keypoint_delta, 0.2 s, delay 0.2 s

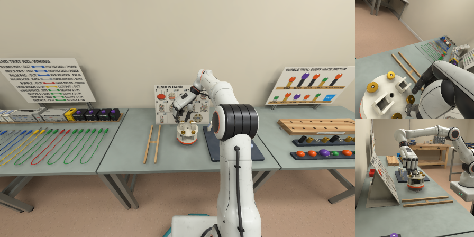R 30 503 614, -1 100 2, -95 0 -32, 16, tips 21 40 177, 21 92 178, 9 62 105, -14 57 94, -30 55 85. Base. Camera 620, 0 62 78, 100 0 0

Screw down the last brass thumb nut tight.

R500502502497501495505500498t500504499i500498499m500500500r500500500l501500499 B500500500
